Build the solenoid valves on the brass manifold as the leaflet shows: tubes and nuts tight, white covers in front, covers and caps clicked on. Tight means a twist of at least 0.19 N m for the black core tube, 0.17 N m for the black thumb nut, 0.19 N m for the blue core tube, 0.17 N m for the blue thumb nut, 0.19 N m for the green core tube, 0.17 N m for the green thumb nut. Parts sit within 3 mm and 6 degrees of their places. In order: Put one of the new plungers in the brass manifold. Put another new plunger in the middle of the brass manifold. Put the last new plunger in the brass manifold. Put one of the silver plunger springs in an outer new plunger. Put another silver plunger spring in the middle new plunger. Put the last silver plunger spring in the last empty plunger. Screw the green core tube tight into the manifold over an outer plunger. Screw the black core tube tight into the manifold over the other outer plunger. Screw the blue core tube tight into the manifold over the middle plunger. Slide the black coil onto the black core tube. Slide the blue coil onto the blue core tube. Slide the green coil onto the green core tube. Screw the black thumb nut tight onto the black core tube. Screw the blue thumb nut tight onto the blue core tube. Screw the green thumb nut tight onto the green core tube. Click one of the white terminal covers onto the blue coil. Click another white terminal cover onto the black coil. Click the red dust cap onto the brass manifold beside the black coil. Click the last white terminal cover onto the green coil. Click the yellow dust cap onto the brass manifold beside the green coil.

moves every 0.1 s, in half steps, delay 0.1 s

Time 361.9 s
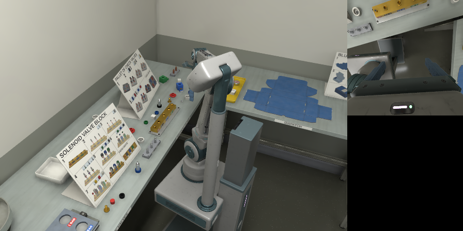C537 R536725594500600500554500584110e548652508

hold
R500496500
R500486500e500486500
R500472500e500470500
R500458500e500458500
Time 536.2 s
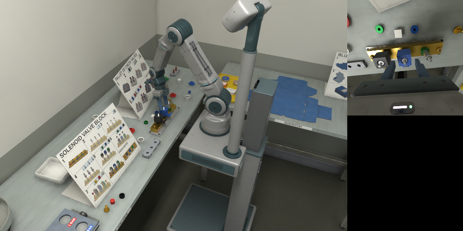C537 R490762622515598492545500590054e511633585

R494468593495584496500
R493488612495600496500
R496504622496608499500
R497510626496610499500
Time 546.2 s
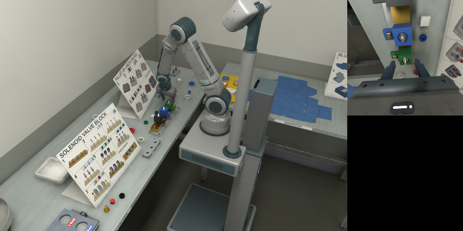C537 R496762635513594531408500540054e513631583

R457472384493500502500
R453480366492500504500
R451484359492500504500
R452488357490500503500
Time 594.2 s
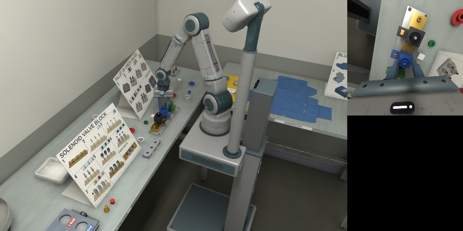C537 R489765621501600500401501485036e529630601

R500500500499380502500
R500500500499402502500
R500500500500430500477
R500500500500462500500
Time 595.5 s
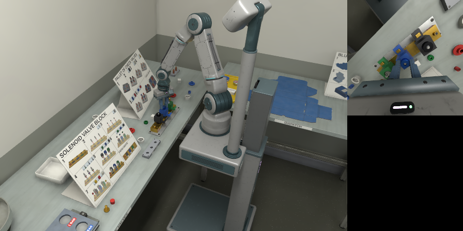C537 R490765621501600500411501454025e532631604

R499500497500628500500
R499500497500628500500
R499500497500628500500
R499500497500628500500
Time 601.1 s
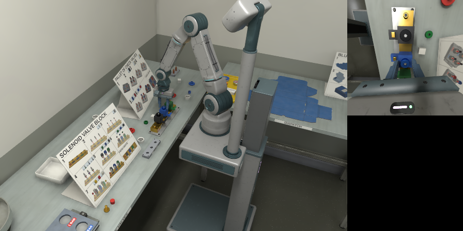C537 R490765621501600500402501519036e528630600

R500500500500374500500
R500500500500378500500
R500500500500402500500
R500500500500432500477e512504515
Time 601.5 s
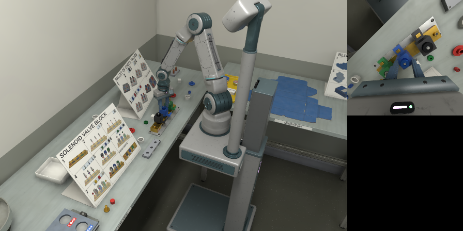C537 R489765621500600500424501435036e534631606

R500500500500464500500e503502503
hold
R498500499500498500500
hold
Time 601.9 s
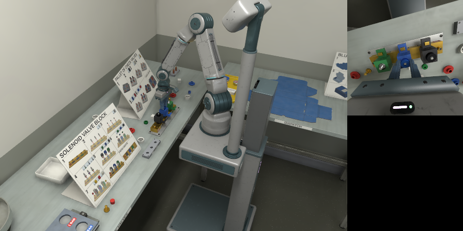C537 R490765621500600501448501414025e535632608

hold
R500500500500550500500
R500500500500600500500
R498500499500626500500
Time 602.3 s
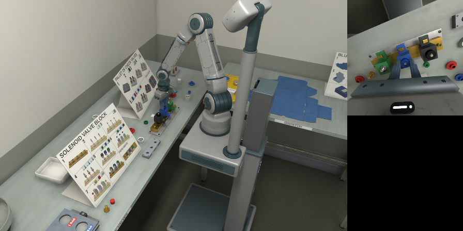C537 R490765621500600500431500428024e535632607

R498500499500626500500
R498500499500626500500
R498500499500626500500
R498500499500628500500
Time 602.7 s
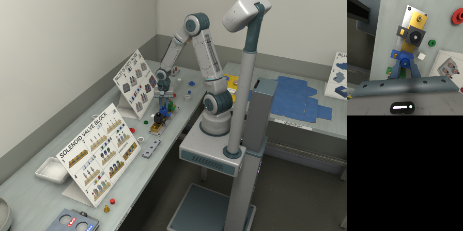C537 R490765621501600500400501509024e530630601

R498500499500628500500
R498500499500626500500
R498500499500626500500
R498500499500626500500
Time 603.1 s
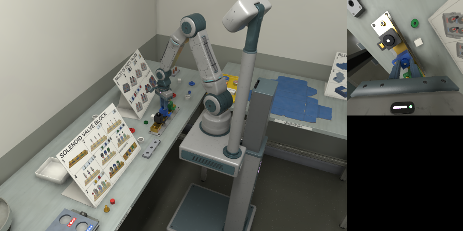C537 R490765621500600499445500584024e525630596

R498500499500626500500
R500500500500626500500
R500500500500626500500e472502466
R500500500500626500500
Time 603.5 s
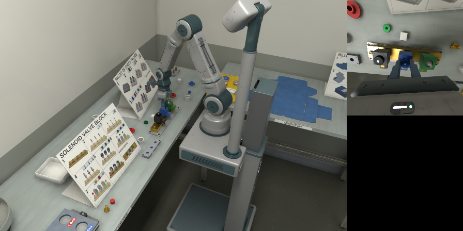C537 R490765621500600500531500595024e520630590

R500500500500626500500
R500500500500626500500
R500500500500626500500
R500500500500626500500
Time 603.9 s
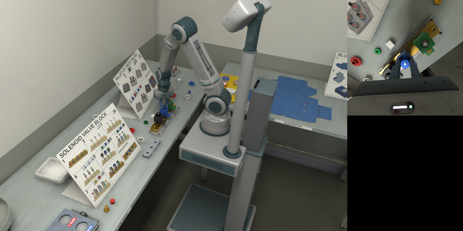C537 R490765621500600500594500535024e515631584

R500500500500626500500
R500500500500626500500
R500500500500626500500
R500500500500626500500
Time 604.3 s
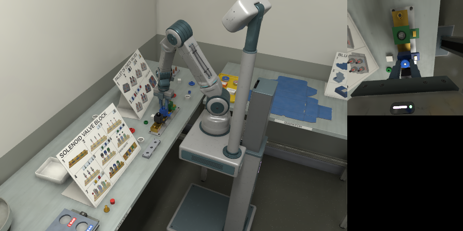C537 R490765621500600500586500448025e509632577

R500500500500628500500
R500500500500626500500
R500498500500626500500e461526454
R500500500500626500500e460530451
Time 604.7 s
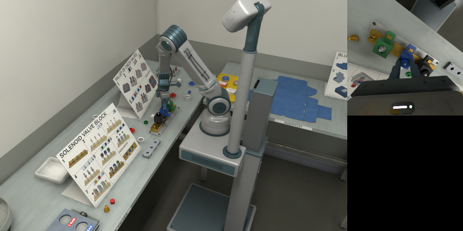C537 R490765621500600500513500401025e503636570

R501500498501622498500e461530454
R501500498501598498500
R501500498501570498515
R501500498500538500511
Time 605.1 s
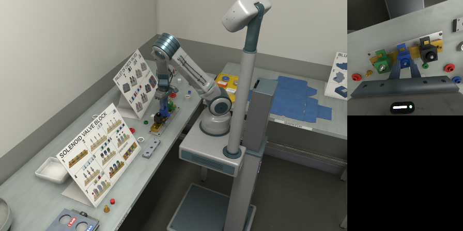C537 R490765621500600500440500420025e495641562

hold
hold
hold
R500500500
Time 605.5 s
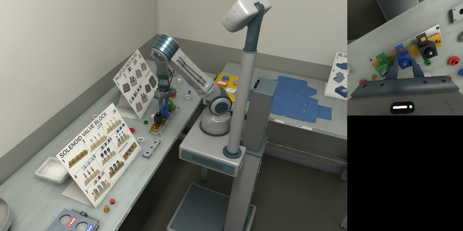C537 R490765621500600500431500427036e494642560

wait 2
R500500500500450500500
R500500500500400500500
R501500503500376500500
R501500503500374500500
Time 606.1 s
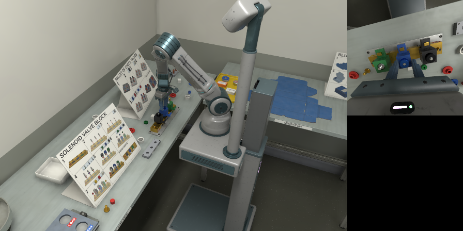C537 R490765621500600500459500409036e497640564

R500498500500372500500
R500498500500374500500
R500500500500374500500
R500500500500374500500
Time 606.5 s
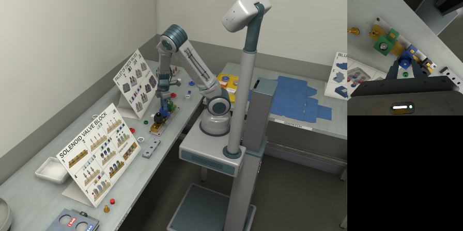C537 R490765621500600500546500411036e504635572

R500500500500374500500
R501500498500374500500
R501500498498374499500
R500500500498374499500
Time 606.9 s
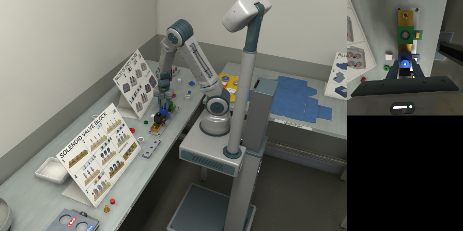C537 R490765621500600501598501481036e511632579

R500500500500374500500
R498500499500374500500
R498500499500374500500
R499500502500374500500e520498526
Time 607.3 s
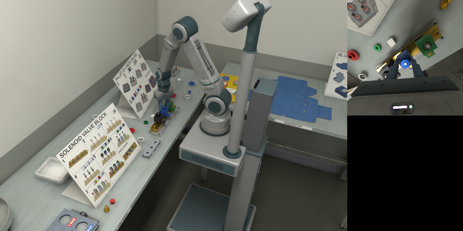C537 R490765620500600500576500565036e516630586

R502500501500374500500e521498525
R502500501500374500500e522498527
R500500500500374500500e524500528
R500500500498374499500e522500527
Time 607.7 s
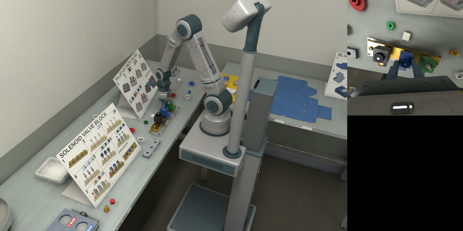C537 R490766621500600500496500600036e521630591

R500500500500374500500
R500500500500374500500
R502500501500374500500
R501500503500374500500
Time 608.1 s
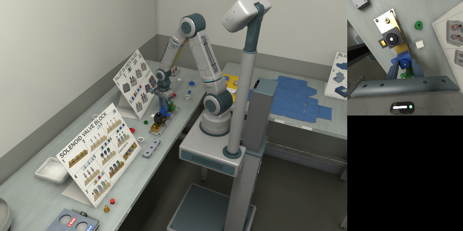C537 R490766621500600500419500559036e525630597

R500500500500374500500
R500500500500374500500
R500500500500374500500
R500500500500380500500
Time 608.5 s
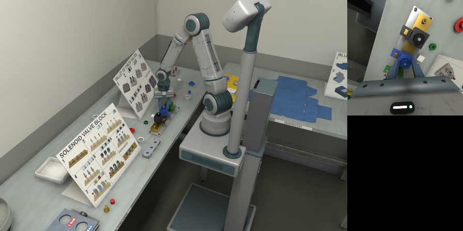C537 R490766621501600500404501474036e530631603

R500500500500402500500
R500500500498430499477
R500500500498464499500
R500500500499488502500
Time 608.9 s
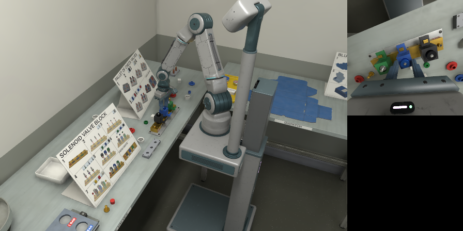C537 R490765621501600501444501417034e535632609

hold
hold
hold
R500502500500548500500
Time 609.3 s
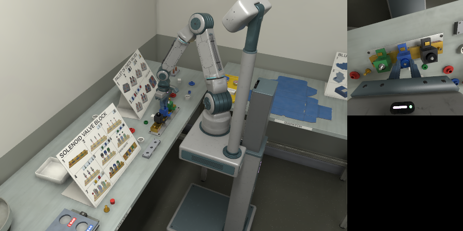C537 R490765621500600500449500414024e536632609

R500502500500596500500
R500502500500620500500
R499500502500620500500
R499500502500620500500
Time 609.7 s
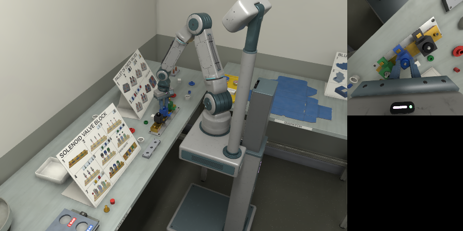C537 R490765621500600500412500452024e532631605

R499500502500620500500
R499500502500620500500
R499500502500620500500e471496468
R499500502500620500500
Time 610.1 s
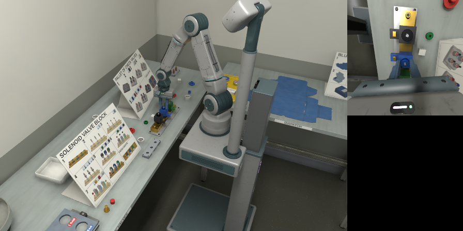C537 R490766621500600500406500535024e528630600

R500500500500620500500
R500500500500620500500
R500500500500620500500
R500500500500620500500
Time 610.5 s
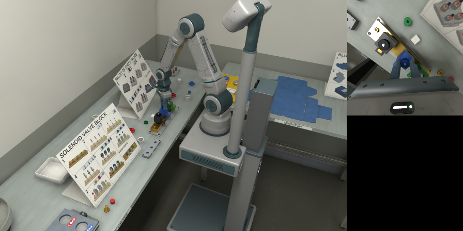C537 R490766621500600500464500593024e522630594

R500500500500620500500
R500500500498620499500
R500500500498620499500
R500500500500620500500
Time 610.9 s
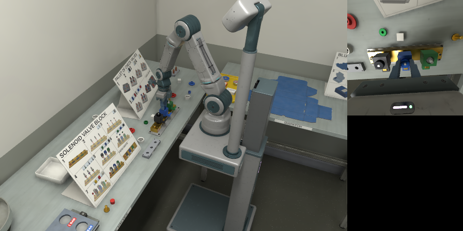C537 R490766621500600500547501588024e518630588

R500500500500620500500
R500500500500620500500
R500500500500618500500
R500500500500618500500
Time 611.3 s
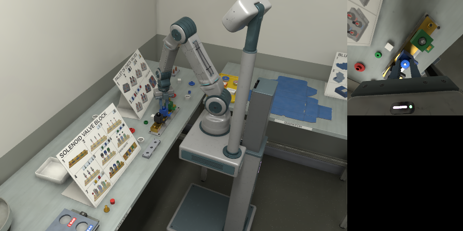C537 R490766621499600500598501522024e513631583

R500500500500620500500e469514463
R500500500500620500500
R500500500500620500500
R500500500500620500500
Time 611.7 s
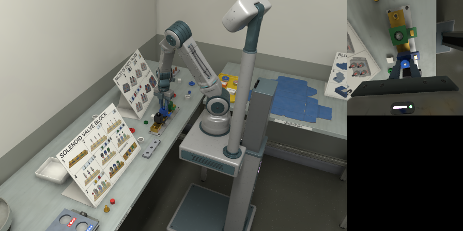C537 R490766621499600500581500441024e507633576

R500500500501620498500
R500500500501620498500
R500500500500620500500
R500500500500620500500
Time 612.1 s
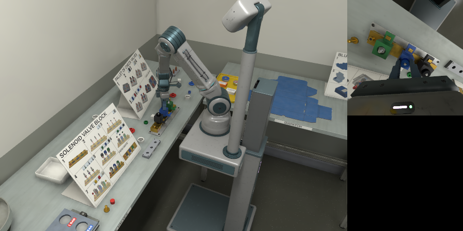C537 R490766621500600500509500400024e501637568

R500500500500614500500
R499500502501592498500
R499500502500566500500
R500500500500536500500
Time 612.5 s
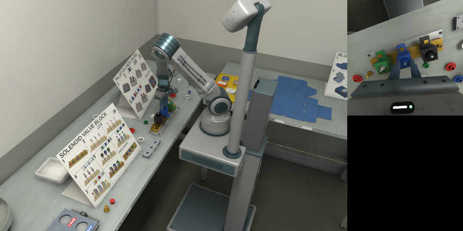C537 R489766621500600500437500422026e495642562

R500500500500514500500
hold
hold
R501500498500522500500e490512488
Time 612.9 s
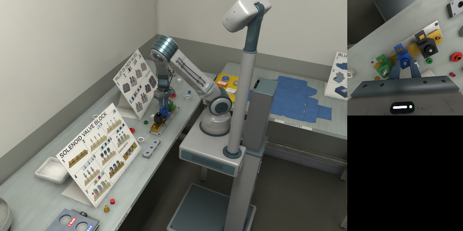C537 R489766621500600500425500433025e493643560

R501500498500544500500
R501502498500554500500
R500502500500550500500
R500502500500532500500
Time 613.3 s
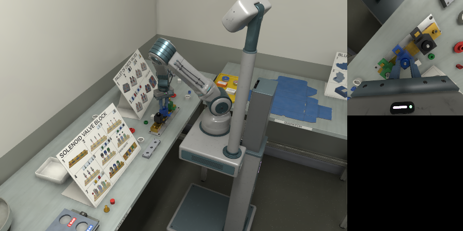C537 R490766621500600500412500453025e491646558

R500502500500514500500
R500500500500504500500
hold
hold
